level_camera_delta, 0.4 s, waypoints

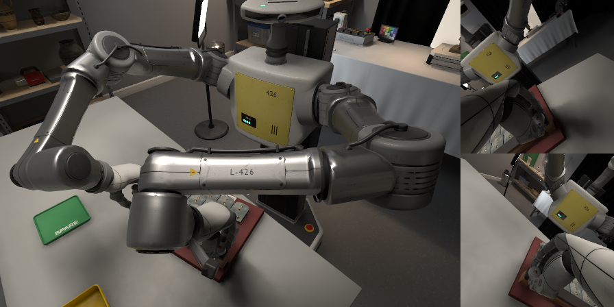R -256 506 434, -1 100 0, 57 0 82, 17, tips 16 33 133, 26 67 135, 7 67 134, -11 47 60. L -40 508 298, -2 100 0, -57 -1 -82, 18, tips 16 -34 134, 25 -67 135, 7 -69 135, -11 -47 60. Base. Camera 589, -2 64 77, 100 4 0

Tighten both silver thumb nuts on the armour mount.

R499501500499551500485t500510498i499496499m500498499r500500500 L498501501499551500486t500491498i499505499m500505498r500500500 B500500500
